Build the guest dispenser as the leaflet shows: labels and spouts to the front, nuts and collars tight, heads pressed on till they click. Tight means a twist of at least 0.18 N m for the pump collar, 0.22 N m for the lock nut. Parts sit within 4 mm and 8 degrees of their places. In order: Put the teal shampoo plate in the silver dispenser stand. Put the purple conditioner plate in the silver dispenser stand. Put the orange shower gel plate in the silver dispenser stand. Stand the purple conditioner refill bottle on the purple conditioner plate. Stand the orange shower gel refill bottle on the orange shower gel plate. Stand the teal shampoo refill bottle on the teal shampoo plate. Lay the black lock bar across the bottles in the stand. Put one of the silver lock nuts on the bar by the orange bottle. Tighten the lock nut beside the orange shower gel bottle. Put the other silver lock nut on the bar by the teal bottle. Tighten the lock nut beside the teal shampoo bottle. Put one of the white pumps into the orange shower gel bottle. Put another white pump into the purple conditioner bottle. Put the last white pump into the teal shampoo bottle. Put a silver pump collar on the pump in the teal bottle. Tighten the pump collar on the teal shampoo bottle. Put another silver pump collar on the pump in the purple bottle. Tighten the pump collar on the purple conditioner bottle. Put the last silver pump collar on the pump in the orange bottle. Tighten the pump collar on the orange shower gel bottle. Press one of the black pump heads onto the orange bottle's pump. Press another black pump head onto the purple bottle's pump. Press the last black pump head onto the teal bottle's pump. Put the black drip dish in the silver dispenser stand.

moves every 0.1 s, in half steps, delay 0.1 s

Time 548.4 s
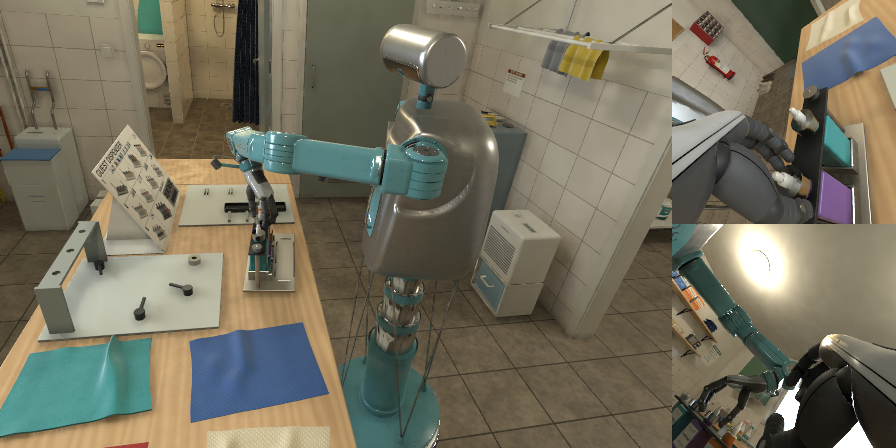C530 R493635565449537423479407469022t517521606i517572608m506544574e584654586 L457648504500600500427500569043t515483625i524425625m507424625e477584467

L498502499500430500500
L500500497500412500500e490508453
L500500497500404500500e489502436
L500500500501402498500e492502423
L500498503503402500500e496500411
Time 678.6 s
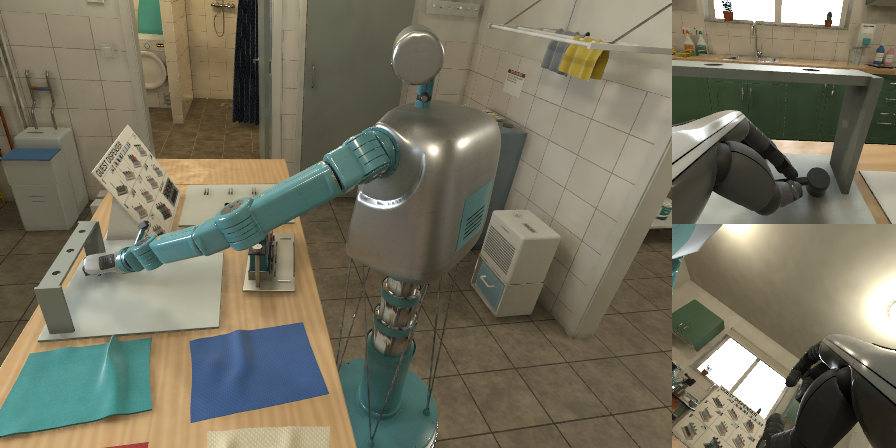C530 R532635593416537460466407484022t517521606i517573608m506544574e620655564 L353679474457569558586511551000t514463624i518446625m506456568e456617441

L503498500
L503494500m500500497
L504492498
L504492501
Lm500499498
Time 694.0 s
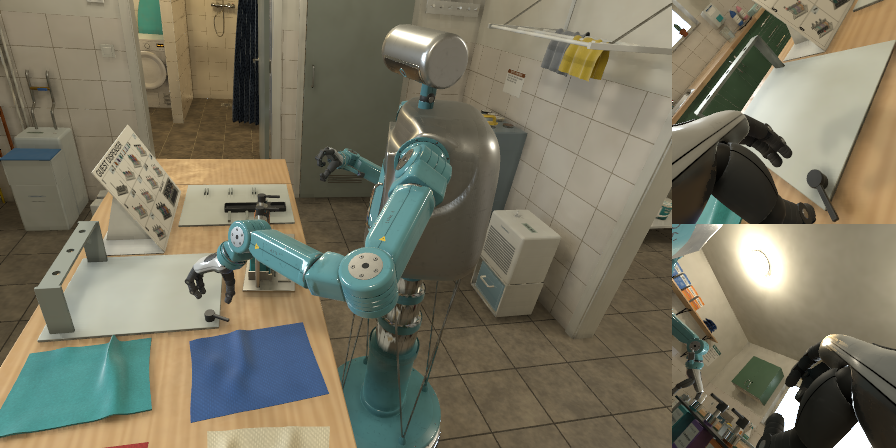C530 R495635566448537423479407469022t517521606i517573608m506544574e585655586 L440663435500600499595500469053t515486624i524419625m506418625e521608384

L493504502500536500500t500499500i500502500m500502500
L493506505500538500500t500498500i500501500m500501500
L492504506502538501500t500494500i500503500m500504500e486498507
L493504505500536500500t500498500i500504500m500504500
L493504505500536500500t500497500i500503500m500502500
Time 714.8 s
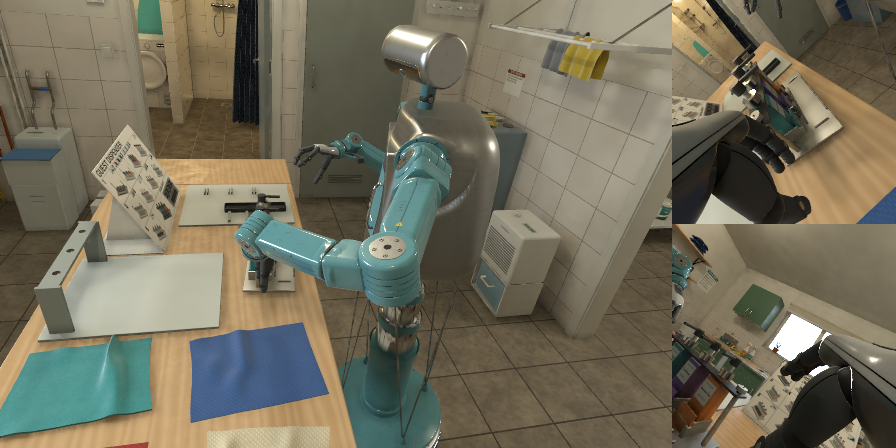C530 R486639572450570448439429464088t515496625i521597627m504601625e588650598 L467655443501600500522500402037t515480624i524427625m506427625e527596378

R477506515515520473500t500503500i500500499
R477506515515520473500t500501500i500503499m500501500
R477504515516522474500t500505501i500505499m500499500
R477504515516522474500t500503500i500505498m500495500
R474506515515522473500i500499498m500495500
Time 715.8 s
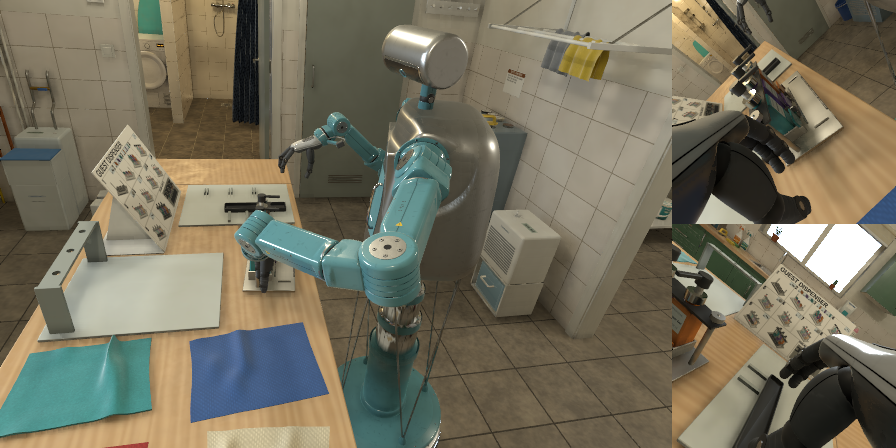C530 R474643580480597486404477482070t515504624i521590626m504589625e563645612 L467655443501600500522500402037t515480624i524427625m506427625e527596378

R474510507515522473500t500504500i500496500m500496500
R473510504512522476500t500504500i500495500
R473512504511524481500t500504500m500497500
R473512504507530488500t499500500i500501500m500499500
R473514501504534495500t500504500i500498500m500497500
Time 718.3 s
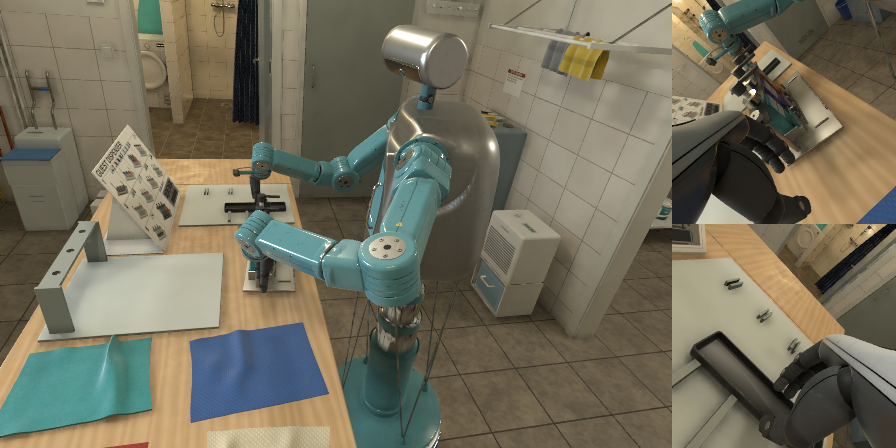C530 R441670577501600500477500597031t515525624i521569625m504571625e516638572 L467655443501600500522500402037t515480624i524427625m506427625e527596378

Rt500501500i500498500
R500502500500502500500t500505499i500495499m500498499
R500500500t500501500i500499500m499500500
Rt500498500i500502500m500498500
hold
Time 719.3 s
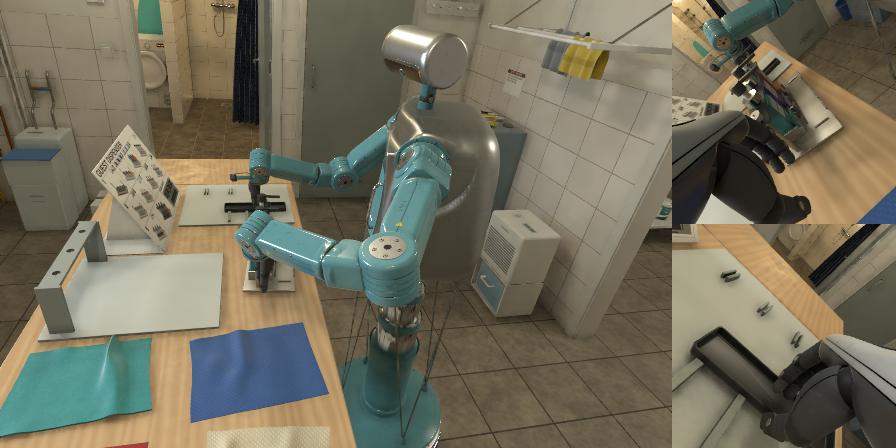C530 R440675577500600500481500598026t515527624i521567625m504569625e515638570 L467655443501600500522500402037t515480624i524427625m506427625e527596378

R500518500t500501500i500498500m500497500
R500512500t500502500i500497500m500496500
R500510500
R500506500t500502500m500501500
Rt500500501m500499500
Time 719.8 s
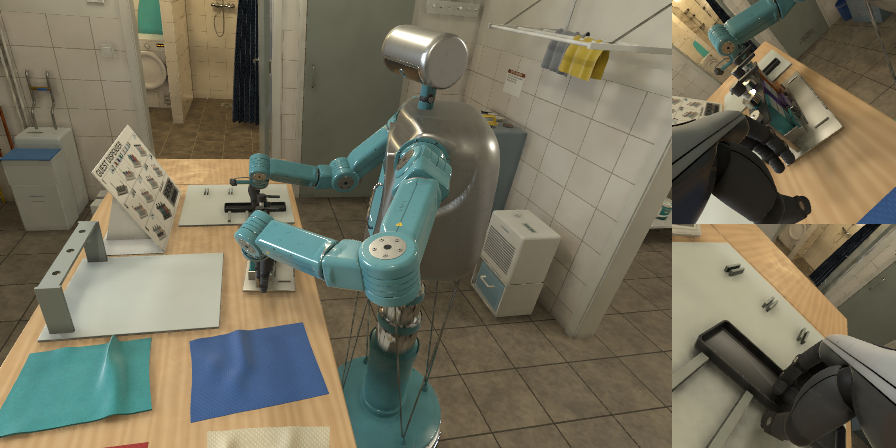C530 R440678577500600500481500598021t516529624i521565625m504565625e516638570 L467655443501600500522500402037t515480624i524427625m506427625e527596378

Rt500501500
Rt500505499i500497500m500497500
Rt500501499i500501500m500501500
Rt499501500i500499500m500498500
Rt499502501i500496501m500496501
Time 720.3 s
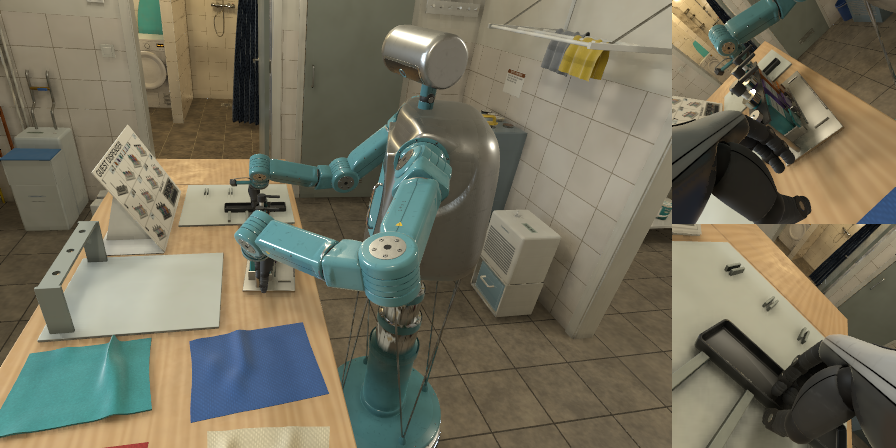C530 R440679577500600500481500598017t516532623i521564625m504565625e516639570 L467655443501600500522500402037t515480624i524427625m506427625e527596378

Rt500502501i500496501
Rt500503500i500495500m500495500
Rt500505500i500493499m500494499
Ri500493500m500494500
Rt500504500m500495500
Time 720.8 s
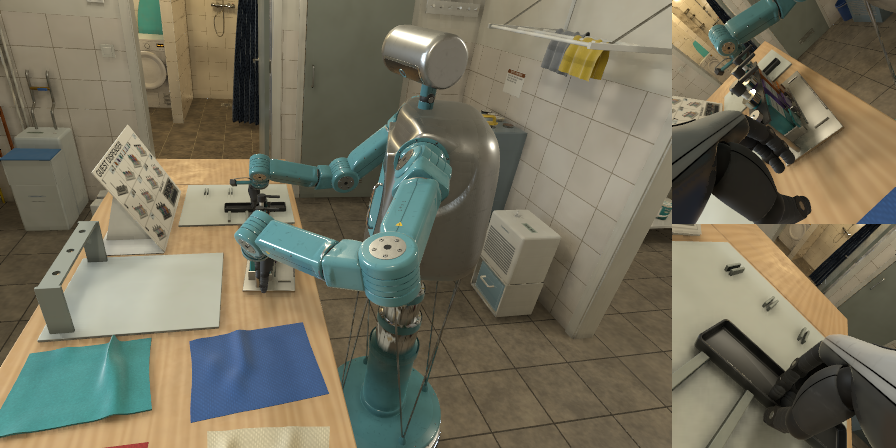C530 R440679577500600500481500598006t515536624i521557625m504557625e516639570 L467655443501600500522500402037t515480624i524427625m506427625e527596378

Rt500504500i500495500m500495500
Rt500505500m500495500
Rt501508497i499493497m500497498
Rt502518492i499487494m500495496
Rt503525488i498482492m500493495
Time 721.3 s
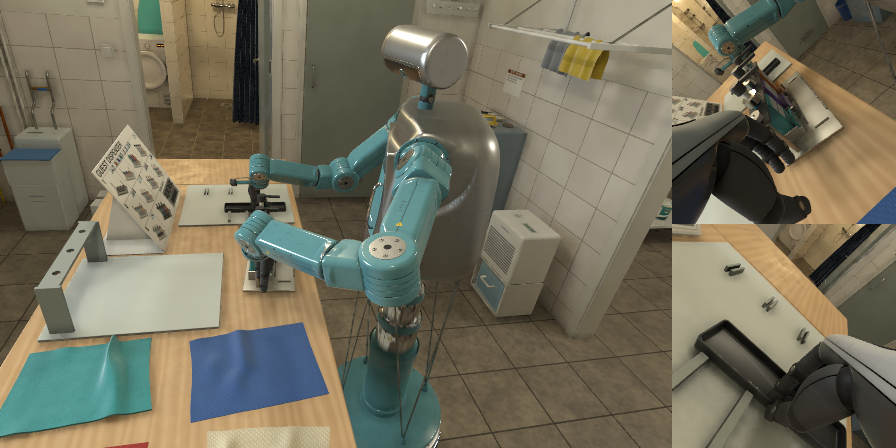C530 R440678577500600500481500598000t515538625i521552626m504553626e516639570 L467655443501600500522500402037t515480624i524427625m506427625e527596378

Ri499483492
Rm501493496
R501498498
R501492498i501483492
R500486500
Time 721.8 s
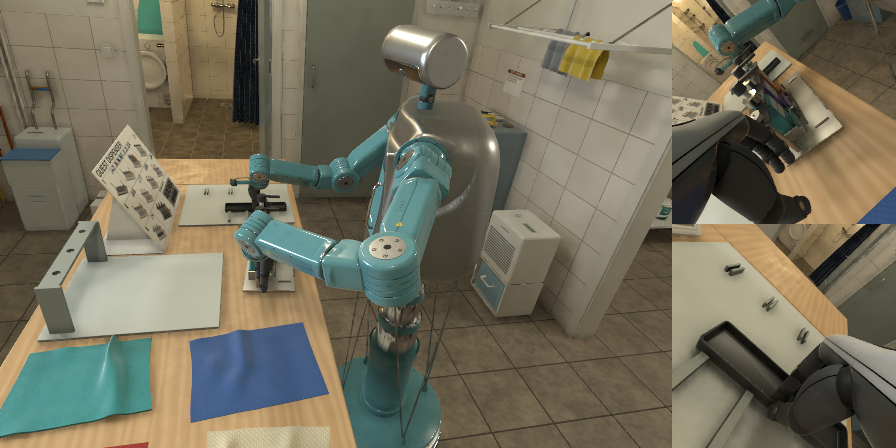C530 R440678577500600500481500598000t513540624i517551625m505552624e516639570 L467655443501600500522500402037t515480624i524427625m506427625e527596378

R499482502
R498482499
R498482499
R500486500
hold
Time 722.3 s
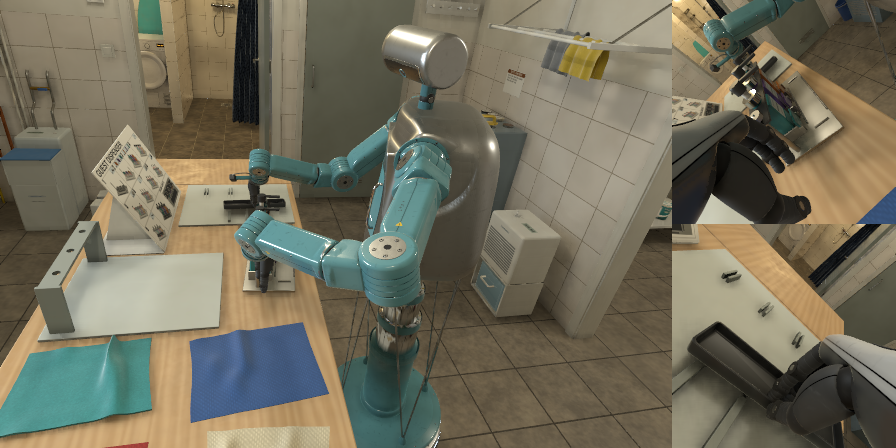C530 R440674577500600500481500598000t515540624i522551625m505553625e515638570 L467655443501600500522500402037t515480624i524427625m506427625e527596378

R500498500
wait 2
B499500500
B491497500
B479492500
B470489500
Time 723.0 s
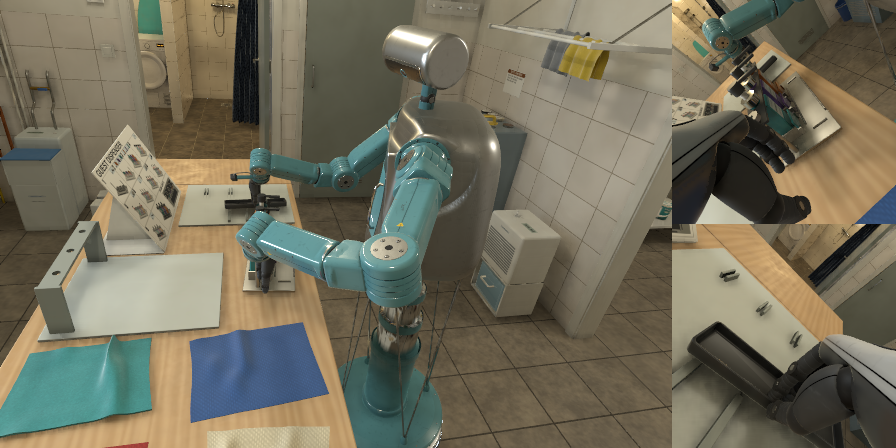C530 R442674577500600500481500598000t515540624i522551625m505553625e516638570 L469656443501600501522500402037t515480624i524427625m506427625e528596379

B472490500
B485495500
Rt504524489
hold
hold
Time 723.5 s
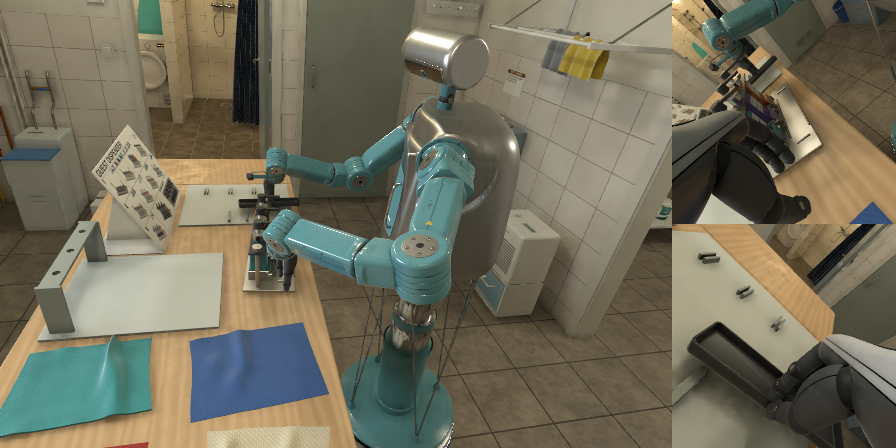C530 R452674579500600500481500598000t515540624i522551625m505553625e528638573 L479655445501600500522500402037t515480624i524427625m506427625e540596381

hold
L502498501
hold
hold
hold
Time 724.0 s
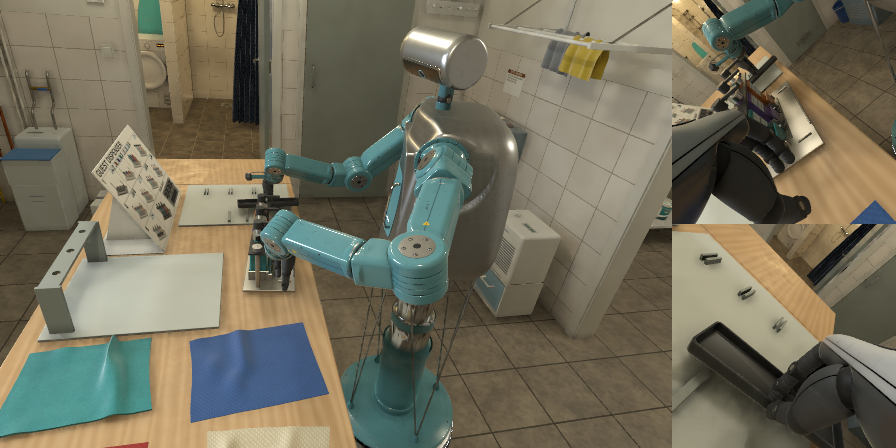C530 R452674579500600500481500598000t515540624i522551625m505553625e527638572 L479655445501600500522500402037t515480624i524427625m506427625e539596381

R503492500503496500500
R504484501506492502500
R507472504510488503500
R512466505513484503500t505524489
R516470506513480503500
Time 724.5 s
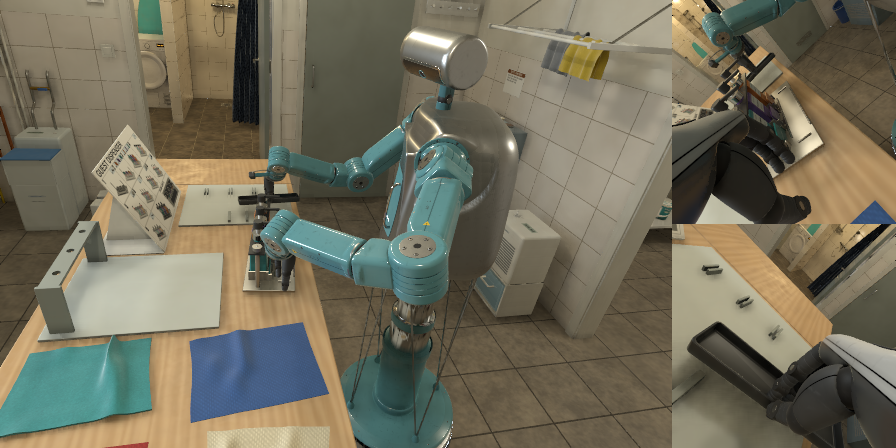C530 R453669580498600505475494597000t515540624i522551625m505553625e528639574 L479655445501600500522500402037t515480624i524427625m506427625e539596381

R519478505510478503500
R517488504506476502500
R515494504503474500500
R513496503501474498500
R513496500498474499500
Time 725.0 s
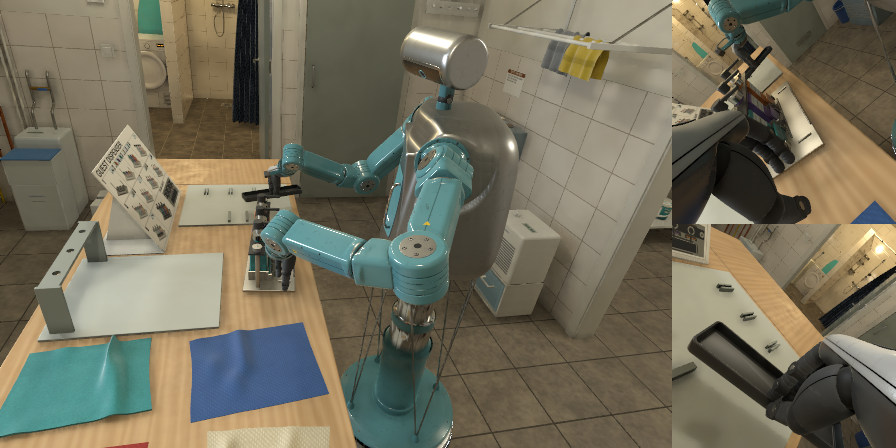C530 R457665581494599511455488588000t515540624i523551625m505553625e535644581 L479655445501600501522500402037t515480624i524427625m506427625e539596381

R514498502498474499500
R516498503500474500500
R516498503500474500500
R516498503500474500500
R514498502500474500500e526504537
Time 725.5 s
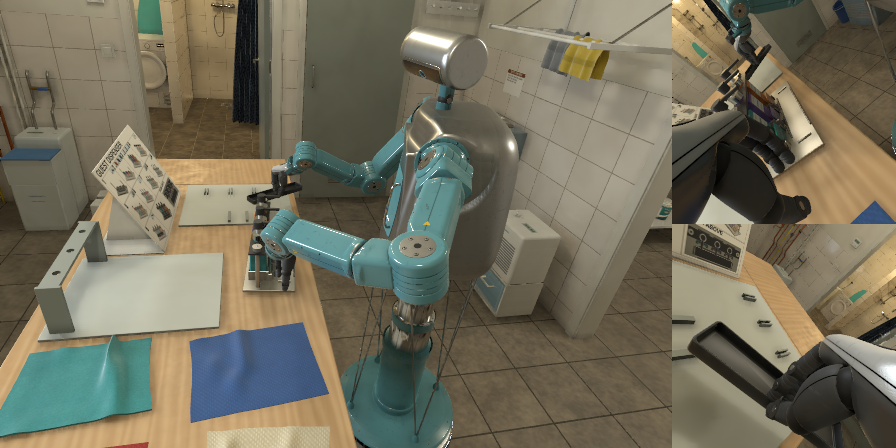C530 R461664582492599509435488575000t515540624i523551625m505553625e542647588 L479655445501600501522500402037t515480624i524427625m506427625e539596381

R514498502500474500500
R514498502500472500500
R514500502500472500500
R513500500500474500500
R513500500498474499500
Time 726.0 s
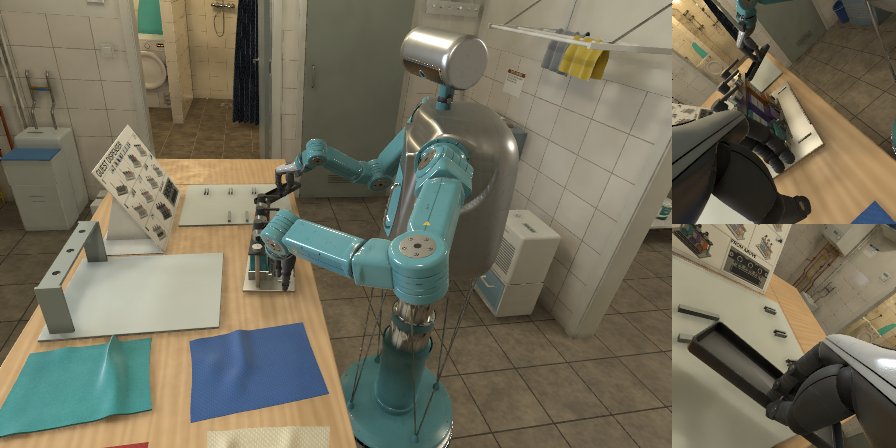C530 R465664582490599507418488556000t516540624i523551625m505553625e549647597 L479655445501600501522500402037t515480624i524427625m506427625e539596381

R513500497498474499500
R515500497500474500500
R514500499500474500500t506524489i497482492m500492497
R515500494499474502500
R525502476499476502500
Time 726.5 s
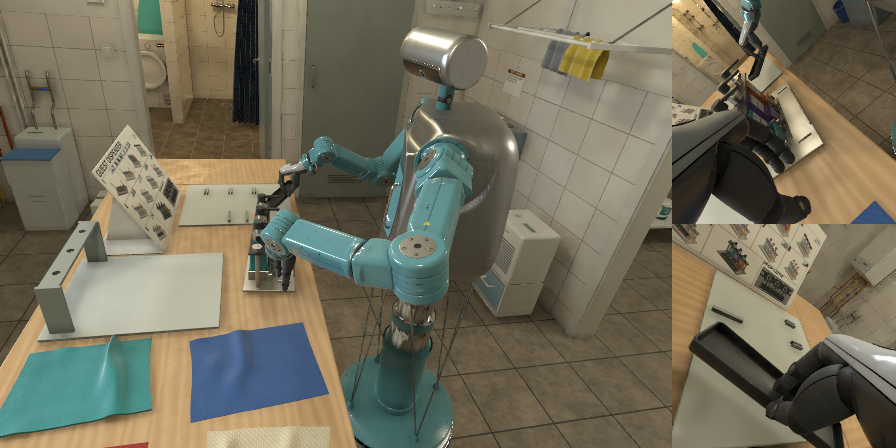C530 R468664581489599504407488535000t516540624i521551626m505553625e555647604 L479655445501600500522500402037t515480624i524427625m506427625e539596381

R534500456500478500500
R539502438500480500500
R537504431500482500500
R536506426498484499500
R534504425498484499500e502510478
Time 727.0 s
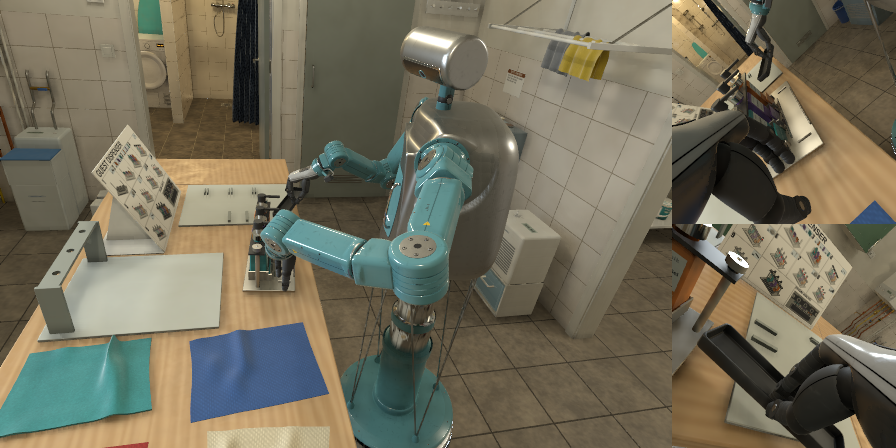C530 R477665567488599502402488517000t516540624i520552626m505552625e561648604 L479655445501600500522500402037t515480624i524427625m506427625e539596381

R532504425500482500500
R529504425500482500500
R523506423500486500500
R516506422500492500500
R507508420498496499500
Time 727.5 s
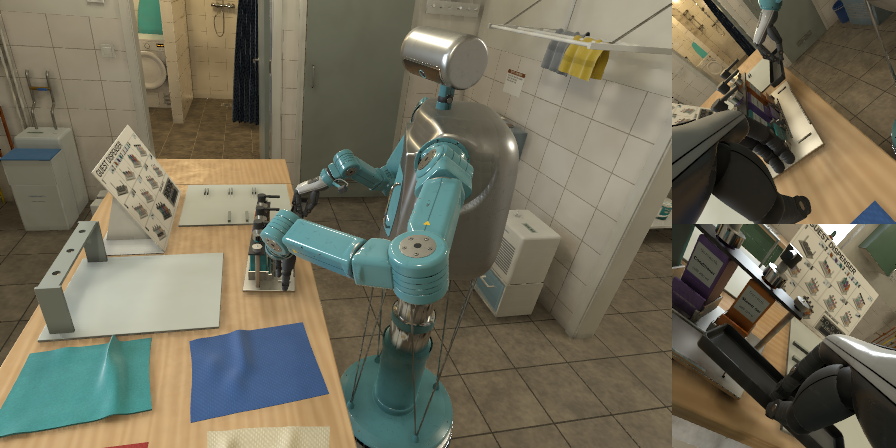C530 R485666547488599501401488503000t516540624i520552626m505552625e561652597 L479655445501600500522500402037t515480624i524427625m506427625e539596381

R500506419498496499500
R497504419t504524490
R496500418e470502439
R496500418500498500500
R496504421
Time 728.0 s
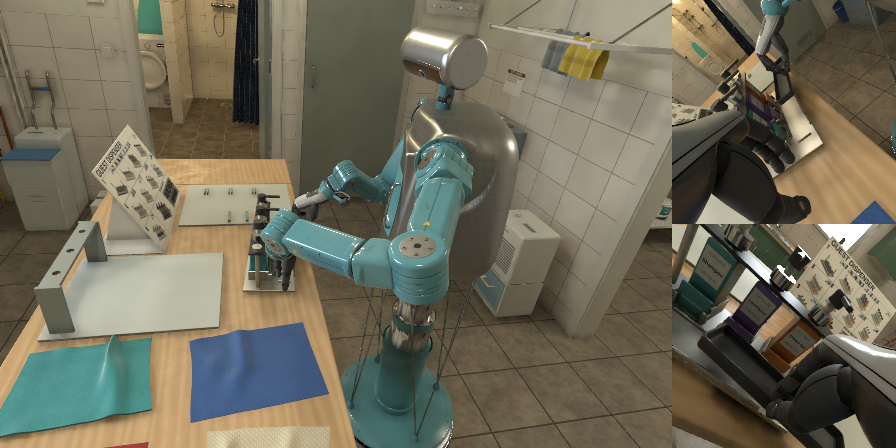C530 R485667526488599500401488501000t516540624i520552626m505552625e555654581 L479655445501600500522500402037t515480624i524427625m506427625e539596381

R495506422
R495506428
R495510446499498502500e479490472
R493514468e473488498
R490520484e482492503
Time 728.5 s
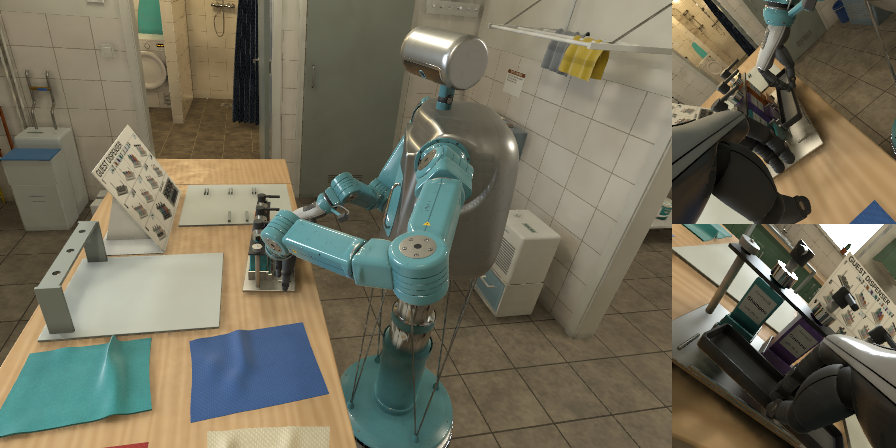C530 R484670508488599500401488500000t516540624i520552626m505552625e550653567 L479655445501600500522500402037t515480624i524427625m506427625e539596381

R489520491e493496499
R491520495
R491518498500500500500
hold
R497504500
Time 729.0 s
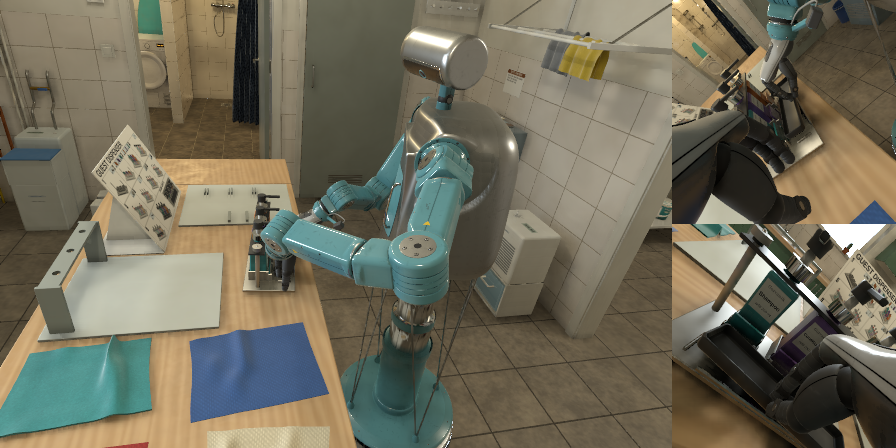C530 R481675506488599500401488500000t516540624i520552626m505552625e547652567 L479655445501600500522500402037t515480624i524427625m506427625e539596381

hold
R500500500
hold
Rt503523489
R501500498500496503500
R501500498501494506500
R500502500501494506500
R500502500501494506500
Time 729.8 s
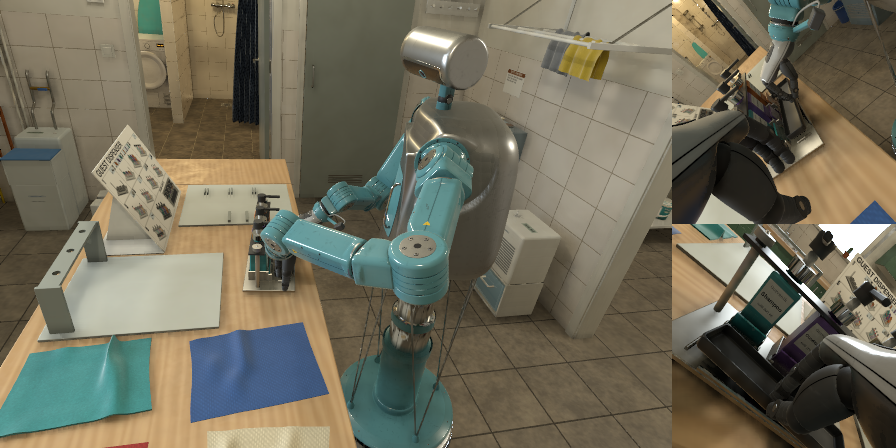C530 R481675506486599500401486497000t515540624i519552626m505552625e548652568 L479655445501600500522500402037t515480624i524427625m506427625e539596381

R500500500501494506500
R502498501501494506500
R500498500499494504500
R498500499499494504500
R498502499500494503500
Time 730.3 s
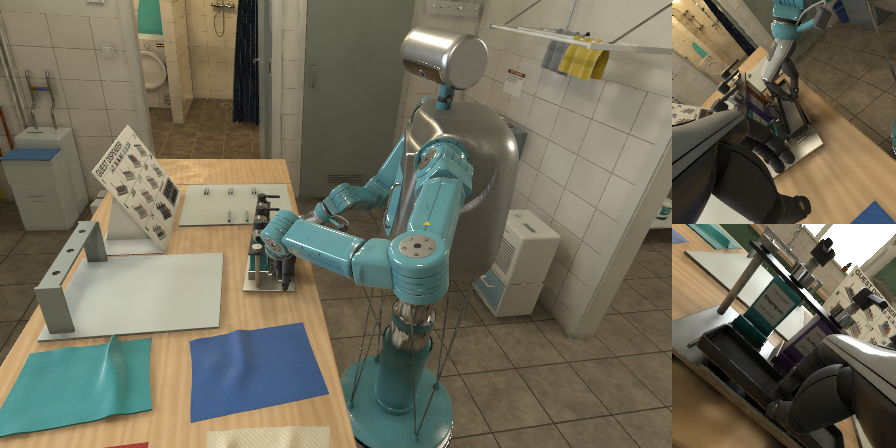C530 R481675506482598499402482492000t515540624i519552626m505552625e548652571 L479655445501600500522500402037t515480624i524427625m506427625e539596381

R496502499500494500500
R496504499500494500500
R497504500500494500500
hold
hold
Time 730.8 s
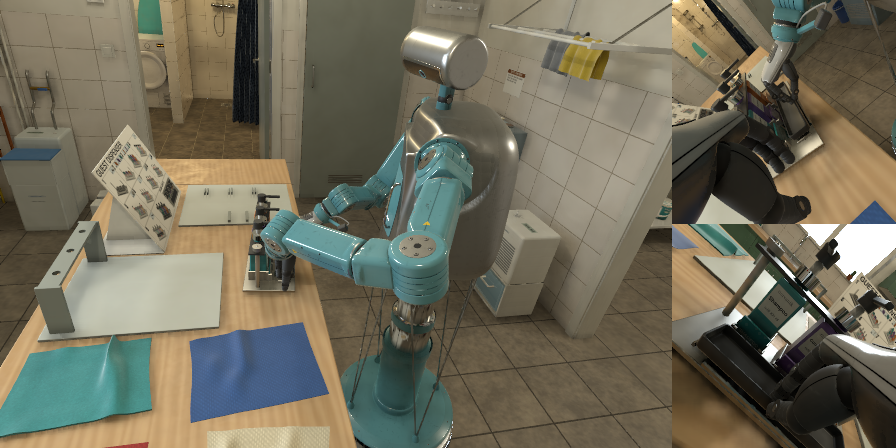C530 R480676506481598498403481487000t515540624i519552626m505552625e548652572 L479655445501600500522500402037t515480624i524427625m506427625e539596381

hold
R500502500
R499504502
R500506503
R500506503
R502506501
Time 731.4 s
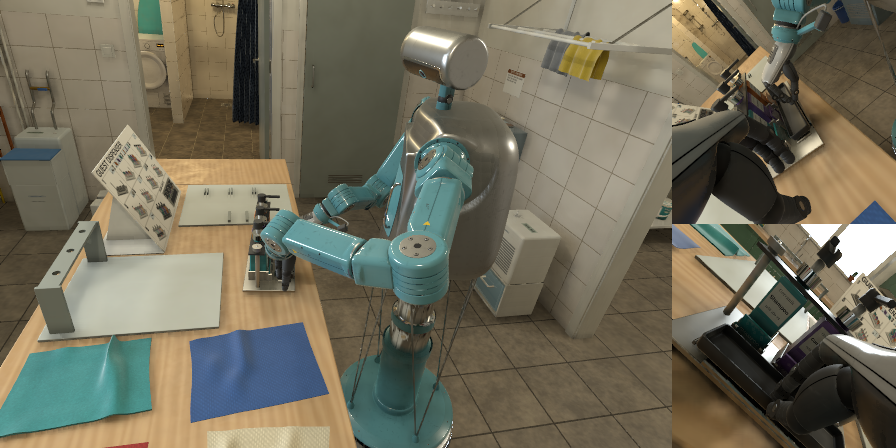C530 R480676506481598498403481486000t515540624i519552626m505552625e548652573 L479655445501600500522500402037t515480624i524427625m506427625e539596381

R500504500
R500506500
R500506500t503522490i500481490
R500508500
R500510500
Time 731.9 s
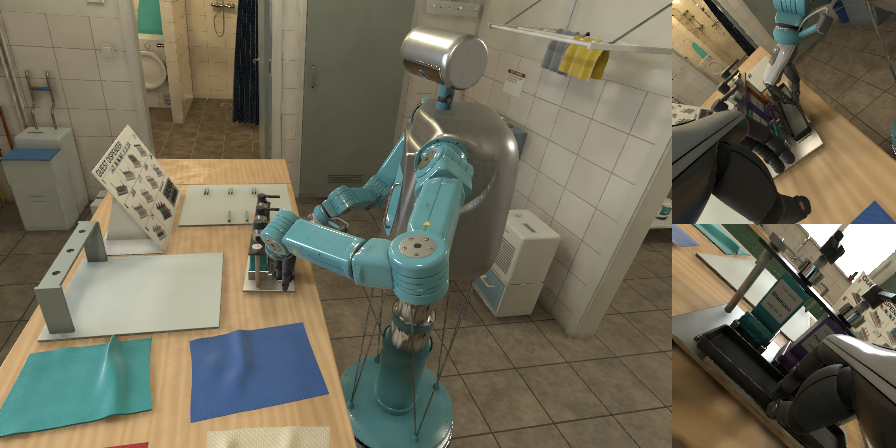C530 R480678506481598498403480486000t515540624i520552626m505552625e549652573 L479655445501600500522500402037t515480624i524427625m506427625e539596381

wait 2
Rt501512496i500490496m500497498
Rt500499500i500499500m500499500
Ri500501500m500501500
Rt500498500i499501500m500502500
Rt500498500i500502500m500502500
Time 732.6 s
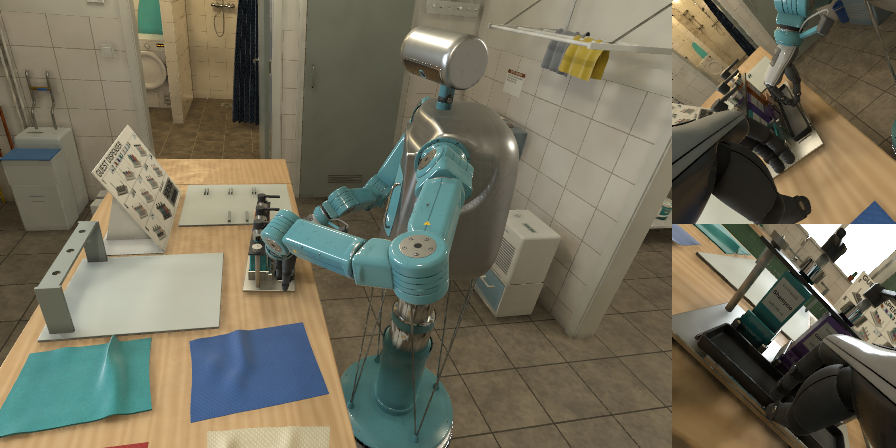C530 R480678506480598498403480486000t515538624i520553626m505553625e549652573 L479655445501600500522500402037t515480624i524427625m506427625e539596381

Rt500498500i500503500m500503500
Rt500491500i500510499m500509500
Rt500490500i500509499
Ri501507500
Rt500499500i501502500
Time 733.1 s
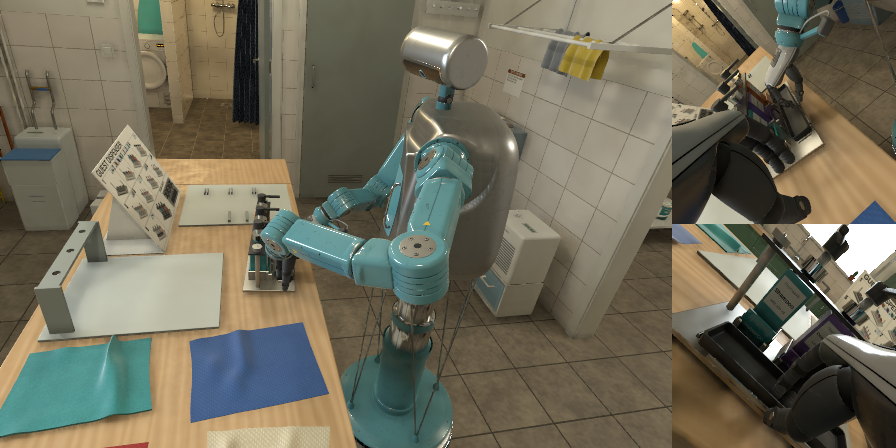C530 R480679506481598498403481486015t515531624i520561625m505561625e549652573 L479655445501600500522500402037t515480624i524427625m506427625e539596381

hold
hold
R500488500
R503478500
R501470498
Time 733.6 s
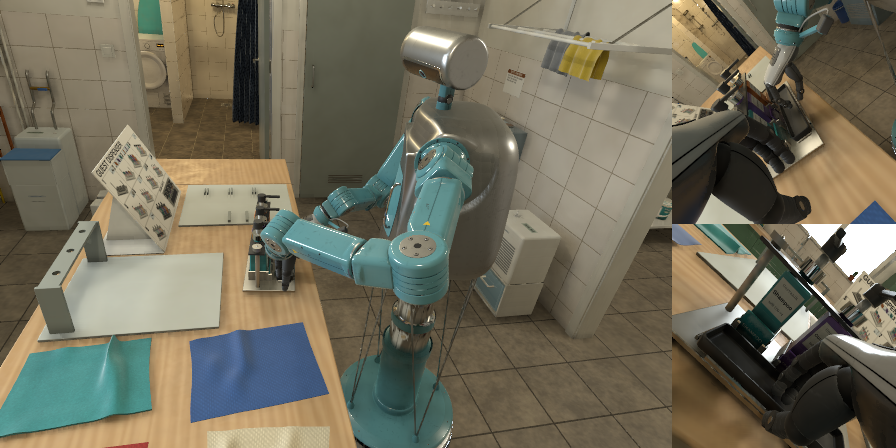C530 R480677506481598498403481486018t515530624i521563625m505563625e549652573 L479655445501600500522500402037t515480624i524427625m506427625e539596381

R500466500i500501500
R502466504
R506468508t500497500i500504500m499504500
R512470523500496500500t500492500i500507500m499508500e495496525
R518472541500492500500t500496500i500503500m500504500e500498547
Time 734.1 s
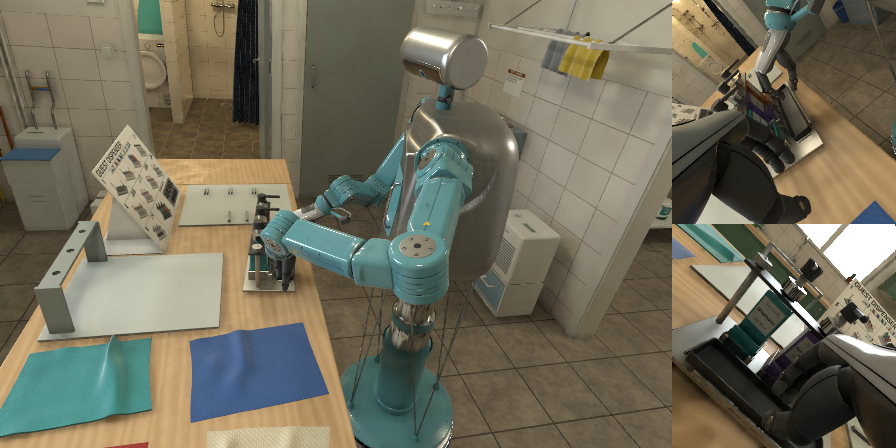C530 R481669507481598497403481486021t515529624i521565625m504565625e547652572 L479655445501600500522500402037t515480624i524427625m506427625e539596381

R523476553500490500500t500493500i500506500m500506500
R528478557500490500500t500497500i500503500m500503500
R529478558501490498500t500492500i500508500m500508500
R529478558501490498500t500498500i500502500m500502500
R528476560500490500500t500493500i500507500m500506500
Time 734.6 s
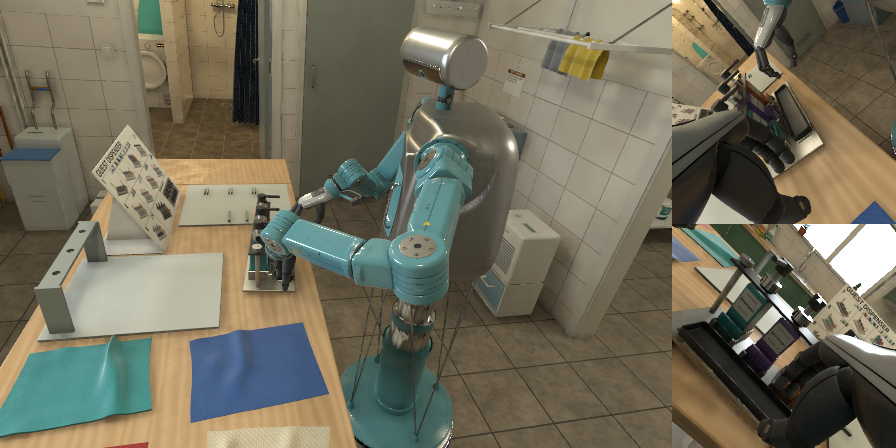C530 R488662521481598496405480477039t515520624i521574625m504574625e550651587 L479655445501600501522500402037t515480624i524427625m506427625e539596381

R525476560500490500500t500497500i500502500m500502500
R525478560501490498500t500492500i500508500m500508500e519476571
R525482557501490498500t501498500i500502500m500502500e522474570
R521486546500492500500t501493500i500507500m500507500
R514490533500494500500t500490500i500510500m500510500
